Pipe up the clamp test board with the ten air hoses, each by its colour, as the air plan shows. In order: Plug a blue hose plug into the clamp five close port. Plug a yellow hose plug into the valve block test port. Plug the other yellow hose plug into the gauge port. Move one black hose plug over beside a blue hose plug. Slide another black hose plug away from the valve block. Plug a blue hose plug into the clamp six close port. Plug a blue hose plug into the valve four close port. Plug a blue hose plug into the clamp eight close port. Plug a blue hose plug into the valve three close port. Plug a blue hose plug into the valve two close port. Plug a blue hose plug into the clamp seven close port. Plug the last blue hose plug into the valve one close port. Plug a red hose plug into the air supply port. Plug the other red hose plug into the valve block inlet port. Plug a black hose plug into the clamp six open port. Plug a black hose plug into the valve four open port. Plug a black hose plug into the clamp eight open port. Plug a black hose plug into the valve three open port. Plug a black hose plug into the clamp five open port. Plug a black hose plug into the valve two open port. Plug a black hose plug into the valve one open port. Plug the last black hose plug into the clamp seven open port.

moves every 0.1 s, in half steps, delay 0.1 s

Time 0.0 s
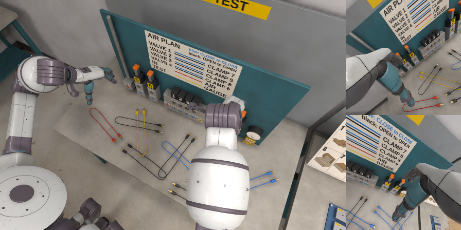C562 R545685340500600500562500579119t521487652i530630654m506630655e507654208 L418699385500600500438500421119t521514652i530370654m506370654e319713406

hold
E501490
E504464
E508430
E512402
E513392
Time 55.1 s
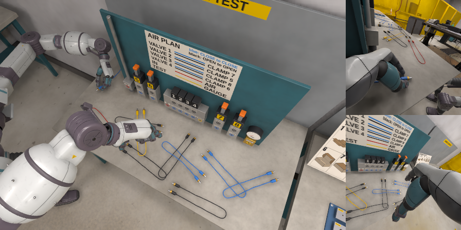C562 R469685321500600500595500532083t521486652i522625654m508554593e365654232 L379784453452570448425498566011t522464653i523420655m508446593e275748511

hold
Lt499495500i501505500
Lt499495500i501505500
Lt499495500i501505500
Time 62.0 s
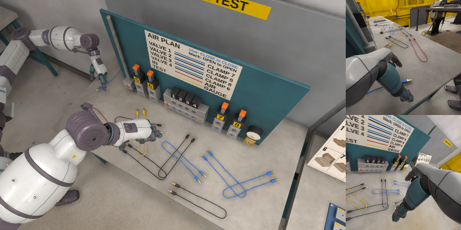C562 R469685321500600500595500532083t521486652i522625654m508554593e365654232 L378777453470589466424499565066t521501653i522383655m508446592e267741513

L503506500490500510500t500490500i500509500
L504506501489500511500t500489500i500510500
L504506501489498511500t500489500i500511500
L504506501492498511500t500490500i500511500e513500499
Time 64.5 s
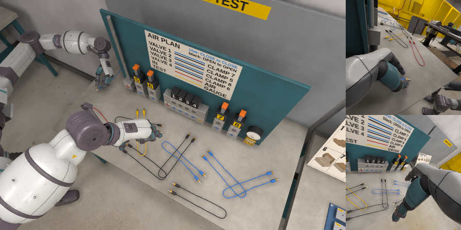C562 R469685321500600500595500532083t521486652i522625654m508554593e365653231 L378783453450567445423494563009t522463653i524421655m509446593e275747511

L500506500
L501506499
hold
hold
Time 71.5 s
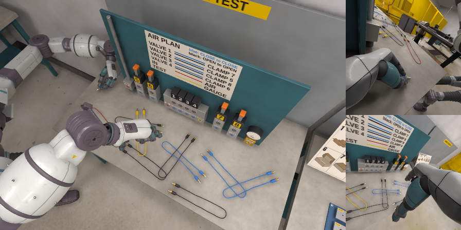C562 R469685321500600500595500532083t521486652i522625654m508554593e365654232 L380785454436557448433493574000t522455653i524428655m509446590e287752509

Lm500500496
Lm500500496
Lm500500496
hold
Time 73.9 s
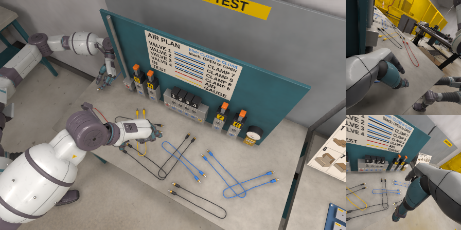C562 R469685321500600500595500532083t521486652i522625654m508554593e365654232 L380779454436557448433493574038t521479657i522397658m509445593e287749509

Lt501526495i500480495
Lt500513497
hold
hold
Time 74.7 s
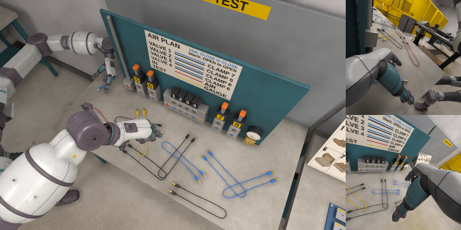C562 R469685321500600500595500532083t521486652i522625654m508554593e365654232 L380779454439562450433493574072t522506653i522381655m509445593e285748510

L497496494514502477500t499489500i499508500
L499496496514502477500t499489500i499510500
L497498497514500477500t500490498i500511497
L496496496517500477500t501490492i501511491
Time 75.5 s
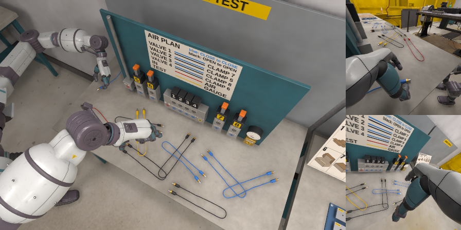C562 R469685321500600500595500532083t521486652i522625654m508554593e365654232 L380779452463587468433499575031t524477636i524407638m509445593e275743512

L497498497513500479500t499492499i501510499
L497498497511500483500t499491499i500505500
L499498499508500486500t500493500i501505500
L500498497507502490500t500499500i500503500
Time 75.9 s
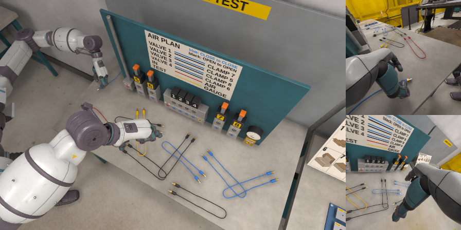C562 R469684321500600500595500532083t521486652i522625654m508554593e365654232 L380779452475594476434501575017t524468633i526417635m509445593e270741512

Lt501500500
Lt500499500
Lt500496500i500501500
Lt500499499i500502499m500500499
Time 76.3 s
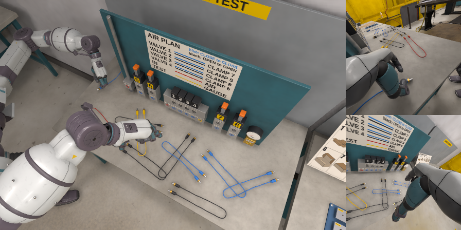C562 R469685321500600500595500532083t521486652i522625654m508554593e365654232 L380779452478595479434502575013t524466633i526420635m509445593e270741512

L500502500t500499500i500501500m500501500
L500506500
L499512499t500498499i500502499m500500498
L499518499t500501500i500499500m499500500
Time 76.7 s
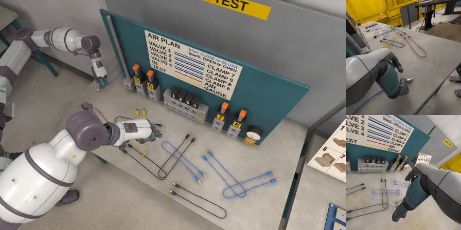C562 R469685321500600500595500532083t521486652i522625654m508554593e365654232 L380779452478595478434502575011t524465633i526421635m509446593e269742512

L499522499t500499500m500500501
L500524500500498500500
L500524500
L499522501
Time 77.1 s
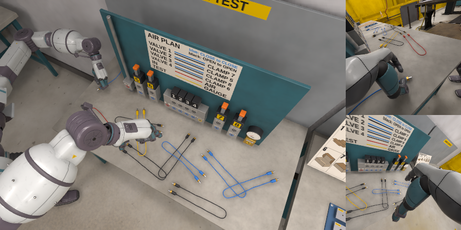C562 R469685321500600500595500532083t521486652i522625654m508554593e365654232 L380784452478595478434502575010t524464633i526420635m509446593e269743512

L497520500
L499516499
L500512500
hold
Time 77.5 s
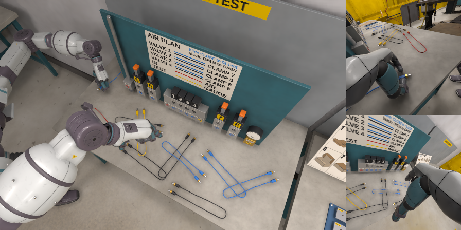C562 R469685321500600500595500532083t521486652i522625654m508554593e365654232 L379788452478595478434502575010t524464633i526420635m509446593e268744512

L500502500
hold
hold
L500502500
L500504500
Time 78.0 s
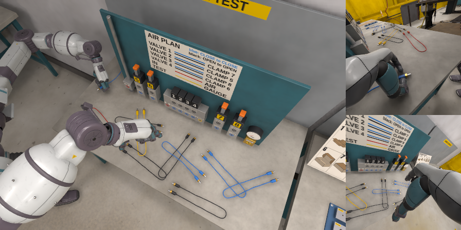C562 R469685321500600500595500532083t521486652i522625654m508554593e365654232 L379788452478595478434502575010t524464633i526420635m509446593e268744512

L501506499
L501508499
Le500494500
hold
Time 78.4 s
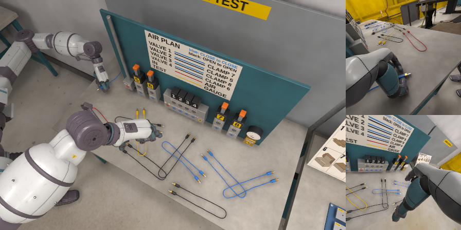C562 R469685321500600500595500532083t521486652i522625654m508554593e365654232 L380789452478595478434502575010t524463633i526420635m509446593e268744512

hold
hold
Lt500500501i500501501
Lt500496501i501504501
Li501505500
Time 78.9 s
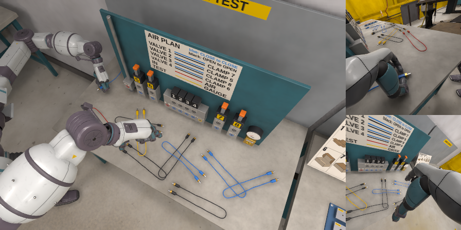C562 R469685321500600500595500532083t521486652i522625654m508554593e365654231 L380789452478595478434501575010t525463633i526420636m509446593e268743512

Li500506499
Lt499498500i500505500
Lt499498500i500505500
Lt499497500i500505500
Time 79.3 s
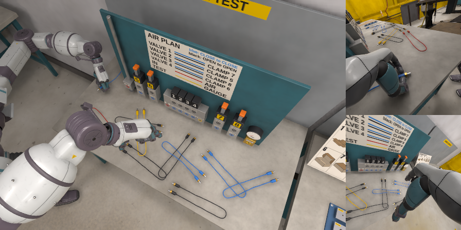C562 R469685321500600500595500532083t521486652i522625654m508554593e365654231 L380789452478595478434501575002t525459633i527427635m509446593e268743512

Lt500501500i500501500
Lt500499499i500502498m500500497
L500502500m500501496
L499494501t500496499i501504498m500501496
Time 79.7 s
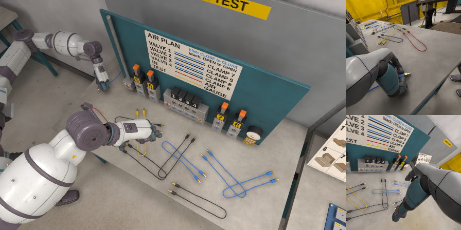C562 R469685321500600500595500532083t521486652i522625654m508554593e365654231 L380789452478595478434501575001t525459633i527429635m509446591e268743512

L497486500m500500496
L499480499m500500496
L499480499t500498500i500502500m500500496
L500480500m500500497
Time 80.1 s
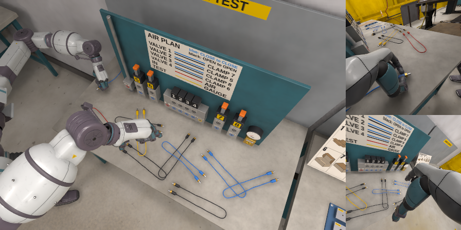C562 R469685321500600500595500532083t521486652i522625654m508554593e365654231 L379786452478595478434502575000t524458633i527430635m509446586e268743512

L500482500t500499499m500499498
L500480500m500499500
L500482500t500497499i500503499
L500486500
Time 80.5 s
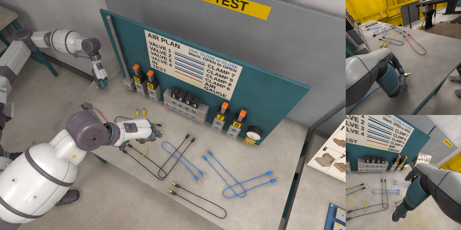C562 R469685321500600500595500532083t521486652i522625654m508554593e365654231 L379782452478595478434502575000t524458633i527430636m509446584e268742512

hold
hold
hold
L503494511499492499500t501497498i501504498
L507486524499482499500t501496498m500500498
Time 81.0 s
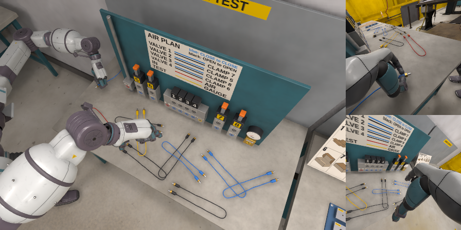C562 R469685321500600500595500532083t521486652i522625654m508554593e365654231 L379781452478595478433502575000t524457633i527430636m509445585e268742512

L510474538500474500500m500499497
L512468545500468500500
L512468551500466500500m500499498
L510472552499464499500t500495499i501505498m500500498
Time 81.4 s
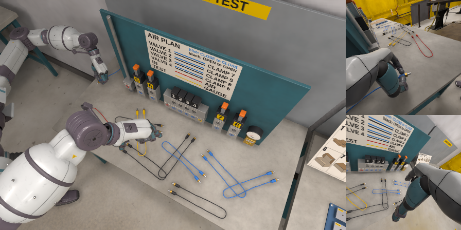C562 R469685321500600500595500532083t521486652i522625654m508554593e365654231 L382776460483595474420502560000t525457633i527430636m509445582e262739513

L510476552499464499500t500496499
L509480551500466500500
L507484549500466500500t500495498i500506497m500500499
L506486548501464499500t500496498i500504497
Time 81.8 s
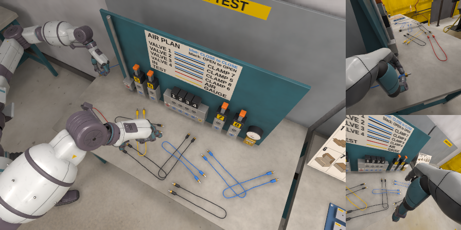C562 R469685321500600500595500532083t521486652i522625654m508554593e365654231 L384771470489595470408502539000t525457633i528430636m509445580e255736513

L503490548501464499500i501505497
L503492548501466499500t500495498
L503494548500466500500t500496498m500500499
L502494549500466500500t500495498
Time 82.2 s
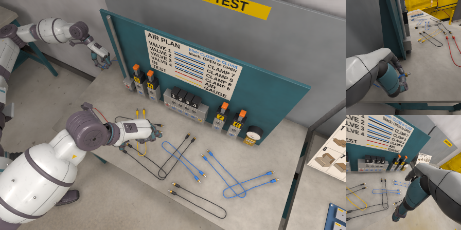C562 R469685321500600500595500532083t521486652i522625654m508554593e365654231 L385769480497595468401502515000t525457633i527430636m509445579e249734512

L502496549500464500500t501494497i501506496
L500496551503464500500t501493497i501507496
L500494548503464500500t501492497i502508496
L499494547501466499500t501492496i502509495
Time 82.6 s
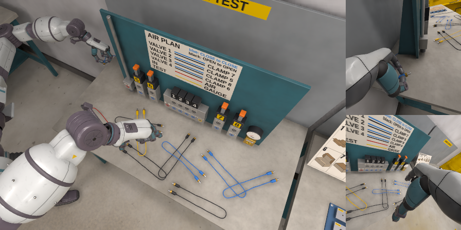C562 R469685321500600500595500532083t521486652i522625654m508554593e365654231 L386768490505595468401502490000t525457633i527430636m509445579e244733512

L496498547500466500500
L496500547501466499500t500494497i501507496
L495496545503466497500
L492492545504466496500t500493497i501508496
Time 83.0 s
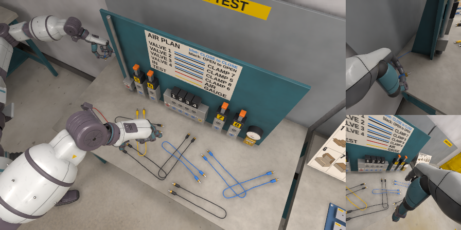C562 R469685321500600500595500532083t521486652i522625654m508554593e365654231 L386768500513595470406502466000t525457633i528430636m509445579e239731511

L490492544506466491500t500492496i501509495
L493492544507468490500
L492492545508468489500
L489494545508468489500
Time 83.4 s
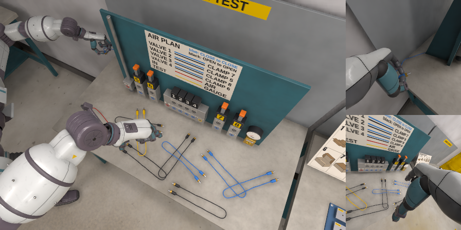C562 R469685321500600500595500532083t521486652i522625654m508554593e365654231 L385766509524594478416509446000t525457633i527430636m509445579e234730510

L485496544508466489500
L482494544508468489500t501493497i502508495
L478492543510468490500i502509495
L473490544510468490500i502508495
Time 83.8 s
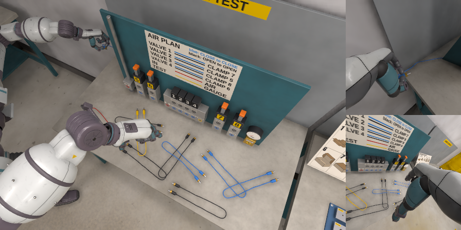C562 R469685321500600500595500532083t521486652i522625654m508554593e365654231 L382765519536593490432518429000t525457633i527430636m509445579e228728508

L469488540510468487500t500494498i501507496e470496490
L461486540510470487500t500493497i501508495
L452482540511478489500i501509495
L445472541513486490500t501493497i502508496e445486479
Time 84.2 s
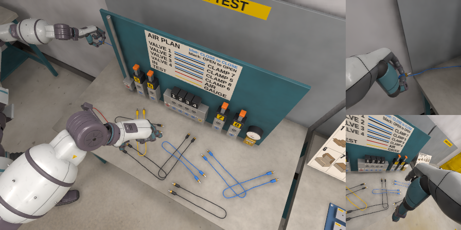C562 R469685321500600500595500532083t521486652i522625654m508554593e365655232 L375762528544590504451528418000t525457633i527430636m509445579e221726505

L445468538514492491500t500496498i501505497
L449464540514494491500t500497499
L454472536511494494500m500500501
L461474531508494494500
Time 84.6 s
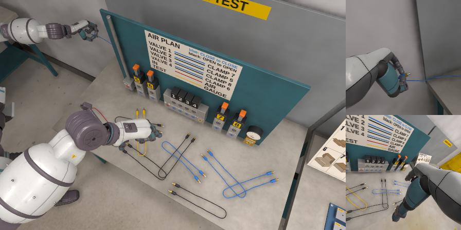C562 R468685321500600500595500532083t521486652i522625654m508554593e365654232 L365755537549586515458539418000t525457633i527430636m509445579e210723501

L469480526507496496500
L476486519
L487492510501498499500
hold
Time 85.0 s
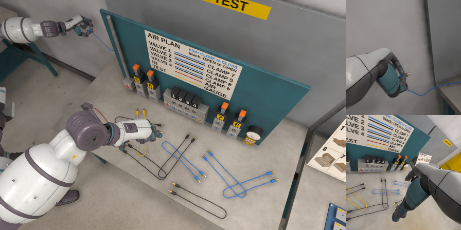C562 R469685321500600500595500532083t521486652i522625654m508554593e365654232 L359751542551584520461543419000t525457633i527430636m509445579e205721498

hold
L500500500
hold
hold
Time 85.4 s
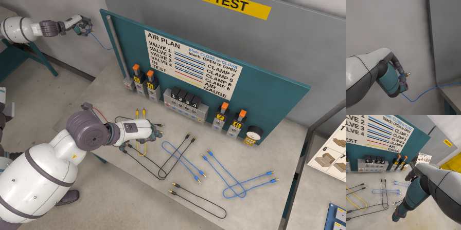C562 R469685321500600500595500532083t521486652i522625654m508554593e365654232 L359751542551584520461543418000t525457633i527430636m509445579e205721498

L501496490499498501500
L504488470494496503500
L510480448489492506500t501496498
L514474432486488509500
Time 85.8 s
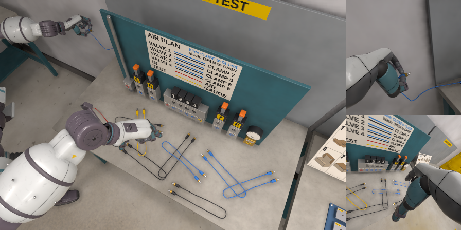C562 R469685321500600500595500532083t521486652i522625654m508554593e365654232 L359750538550585519462541417000t525457633i527430636m509445579e207722499

L518470422484488510500t501495498i501506497
L518466419483488511500t500494498m500500499
L515466422483486511500t500493497i501507496
L515468422483486511500t501492497i502508496
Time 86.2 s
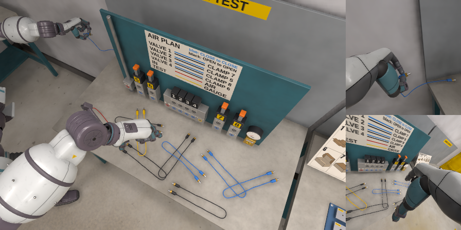C562 R469685321500600500595500532083t521486652i522625654m508554593e365654232 L362744522543589513468529410000t525457633i527430636m509445579e218724504

L512472422484486510500i502509495
L512472422486486509500
L511470421486486509500
L515468419487484507500t501492496e601508524
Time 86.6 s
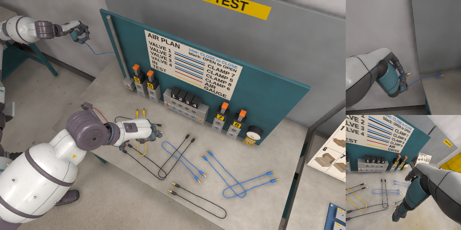C562 R469685321500600500595500532083t521486652i522625654m508554593e365654232 L364738507537592508476518405000t525457633i528430636m509445579e233727510

Re500498500 L515470419487484507500
L518470419487484507500e610500516
Re503508500 L515480433489486506500
L512482453493490504500e568488505
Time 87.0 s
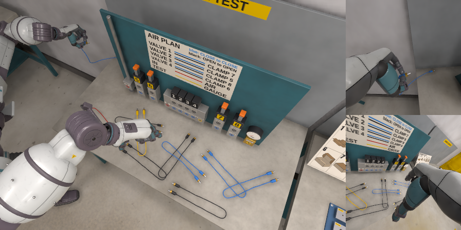C562 R469685321500600500595500532083t521486652i522625654m508554593e365652231 L367732490534594503486508401000t525457633i528431636m509445579e254728513

L505496466493492504500
L508486472494494503500e530468501
L507494470494494503500t500493497i501508495e521460498
Re500500500 L504492470496494501500t501494498i501507496e514450497
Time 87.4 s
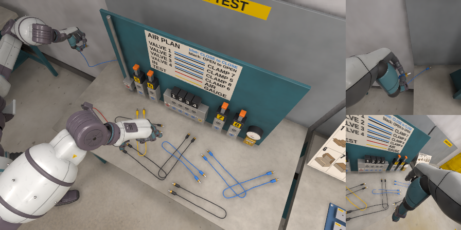C562 R469685321500600500595500532083t521486652i522625654m508554593e365653231 L368730483532595501491504400000t525457633i528431636m509445579e261724513

L503494475496496501500t500497498i500504497e508458497
Re503514503 Lt501496498i501505497
L501486496i501506497e501482499
Re501508501 Li501505498
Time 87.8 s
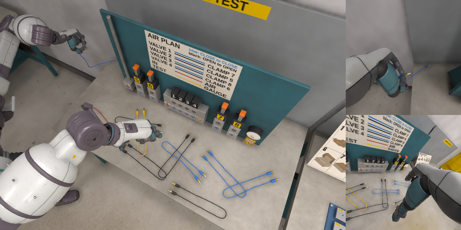C562 R469684321500600500595500532083t521486652i522625654m508554593e365653231 L369729479531595500494502400000t525457633i527431636m509445579e262719513

Le497490500
Re503510503
Li501505497m500500501e497490500
Re504512501
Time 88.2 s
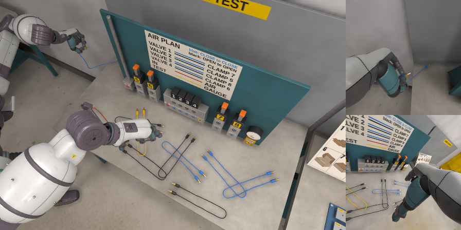C562 R468684321500600500595500532083t521486652i522625654m508554593e365653231 L369729479531595500494502400000t525457633i527431636m509445579e262720513

Le496488499
Re503512503
Le497490500
Re503510503
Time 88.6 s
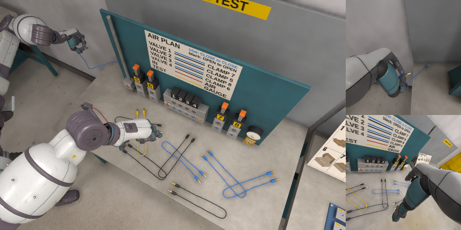C562 R468684321500600500595500532083t521486652i522625654m508554593e365653231 L369729479531595500494502400000t525457633i527431636m509445579e262720513

Le497490500
Re504512501
Le496488499
Re504512501
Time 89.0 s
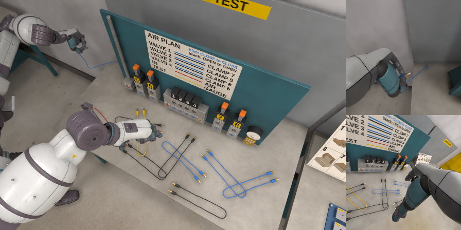C562 R468684321501600500595500532083t521486652i522625654m508554593e365653231 L369729479531595500494502400000t525457633i527431636m509445579e262719513

Le497490500
Re503510503
Le499490499
Re503510503 Lt500496499
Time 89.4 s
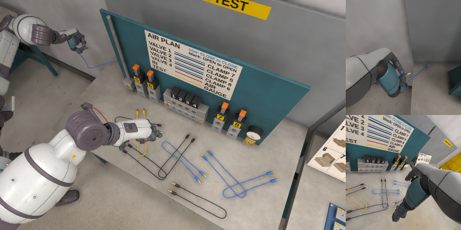C562 R468684321500600500595500532083t521486652i522625654m508554593e365653231 L369729479531595500494502400000t525457633i527431636m509445579e262719513

Le497490500
Re503510503
Le497490500
Re504512501
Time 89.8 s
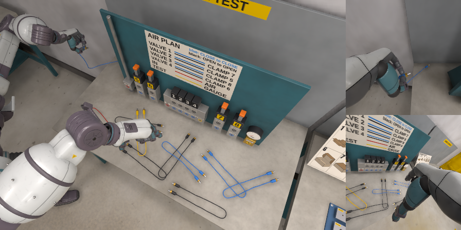C562 R468684321500600500595500532083t521486652i522625654m508554593e365653231 L369729479531595500494502400000t525457634i527431636m509445579e262720513

Le497490500
Li501504497
hold
hold
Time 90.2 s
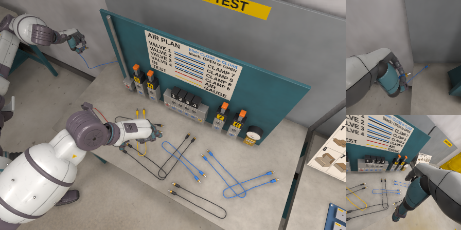C562 R469684321500600500595500532083t521486652i522625654m508554593e365652231 L369729479531595500494502400000t525457634i527431636m509445579e262718513

R500494500e497492500 L503494500e503496500
R497478500e493478501 L503480500e503484500
R496462499e492462503 L500464500e500470497
R496450499e490452504 L497452500501500499500e500460497
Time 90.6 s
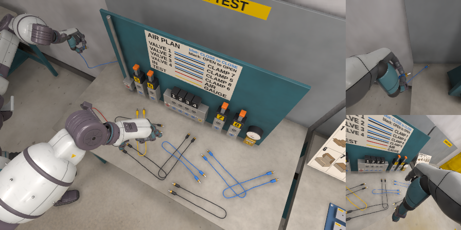C562 R468682321500600500595500532083t521486652i522625654m508554593e364648231 L369726479531595500494502400000t525457634i527430636m509445579e262715512

R499442499501500499500e490446507 L499442499e501454496
R500446500e493450507 L500446500e503456497
R500454500e494454506 L500454500e503458497
R501462501e496458504 L501462501e500460497
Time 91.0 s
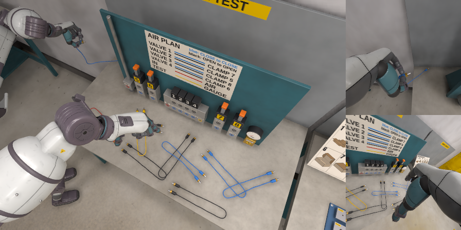C562 R468670321501600501595499532083t521486652i522625654m508554593e363638233 L369715479532595500494502400000t525457634i527430636m509445579e262707512

R501460501e496458504 L500460500e500460497
R500458500e496458504 L500458500e500460497
R499456499e496458504 L500458500e500460497
R501462499e497460503 L500460500e500462497
